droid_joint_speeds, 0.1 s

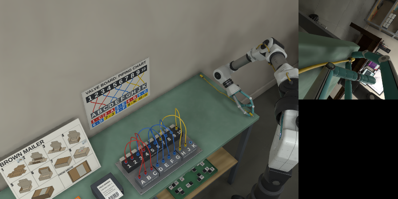R joints 66 75 -122 67 -55 96 10, 154 -470 2, -73 47 -49, -41 27 87, 44, tips 0 54 153, 13 8 201, -13 8 201. Torso joints 398. Base. Camera 272 938 1565, 23 -63 -74, -95 -32 -2

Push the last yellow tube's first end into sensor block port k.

[0.00, 0.00, 0.00, -0.01, 0.00, 0.00, -0.01, 0.85, 0.000, 0.000, 0.000, -0.043, -0.027, -0.011, 0.045, -0.031, -0.012, 0.000, 0.000, 0.000, 0.00]
